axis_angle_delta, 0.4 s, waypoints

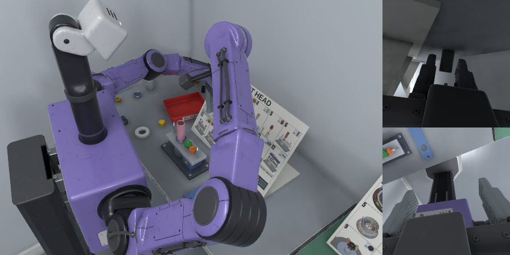R 341 -110 444, 0 0 -100, 0 -100 0, 94. L 688 248 27, 32 -75 -58, 92 40 0, 31. Base. Camera 24 -637 1014, 29 65 -70, 91 -41 0

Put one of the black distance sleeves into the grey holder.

right position: 0.0 0.0 0.0
left position: -0.1 0.1 0.2; gripper: 0.0
base: 0.0 0.0 0.0
